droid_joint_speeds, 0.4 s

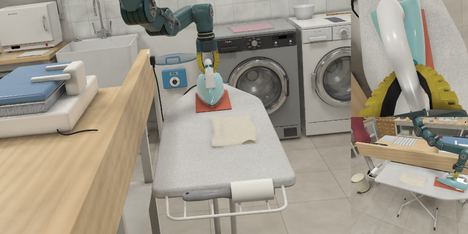R joints -71 27 27 40 0 -94 161, 223 460 993, -1 -1 -100, 100 0 -1, 14. Torso joints 487. Base. Camera 210 -1580 1454, -7 95 -30, 99 3 -12

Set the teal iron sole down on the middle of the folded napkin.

[0.08, -0.37, 0.39, 0.39, 0.00, -0.42, -0.08, 0.96, 0.000, 0.000, 0.000, 0.000]
